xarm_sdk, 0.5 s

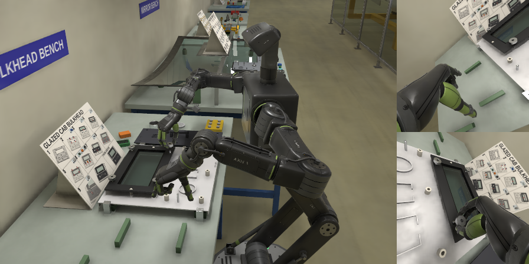R 419 -65 108, 0 -1 -100, 81 59 0, 21, tips 15 28 124, 24 64 126, 6 64 125, -10 42 56, -22 42 51. L 376 444 193, 0 -1 -100, -98 18 0, 69, tips 15 11 123, 15 -103 125, 6 -43 74, -10 -40 66, -22 -39 60. Base. Camera 291 1362 846, 0 -90 -43, -100 1 -1
right.set_servo_cartesian([418.6, -65.3, 107.6, -179.8, 0.2, 126.4])
right.set_gripper_position(182)
right.move_thumb(14.8, 28.2, 124.1)
right.move_index(24.3, 64.0, 125.5)
right.move_middle(5.6, 63.5, 125.0)
right.move_ring(-10.4, 42.1, 56.3)
right.move_little(-21.9, 41.6, 50.8)
left.set_servo_cartesian([375.9, 443.5, 193.1, -179.9, -0.5, -100.1])
left.set_gripper_position(609)
left.move_thumb(15.3, 10.8, 123.4)
left.move_index(15.0, -102.6, 124.7)
left.move_middle(6.1, -43.3, 74.4)
left.move_ring(-9.8, -40.4, 66.3)
left.move_little(-21.5, -39.2, 59.5)
base.move(0.0, 0.0, 0.0)

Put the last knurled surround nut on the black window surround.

right.set_servo_cartesian([417.5, -60.9, 100.6, -180.1, 0.2, 126.8])
right.set_gripper_position(52)
right.move_thumb(16.2, 44.3, 119.7)
right.move_index(22.6, 54.6, 122.7)
right.move_middle(5.5, 56.2, 122.2)
right.move_ring(-10.4, 43.1, 55.3)
right.move_little(-21.3, 41.2, 51.0)
left.set_servo_cartesian([375.4, 442.3, 194.3, -179.8, -0.5, -100.1])
left.set_gripper_position(608)
left.move_thumb(15.7, 10.3, 123.1)
left.move_index(14.9, -104.7, 124.5)
left.move_middle(6.1, -43.2, 74.9)
left.move_ring(-9.8, -40.4, 66.8)
left.move_little(-21.5, -39.0, 60.1)
base.move(-0.1, -0.1, 0.0)
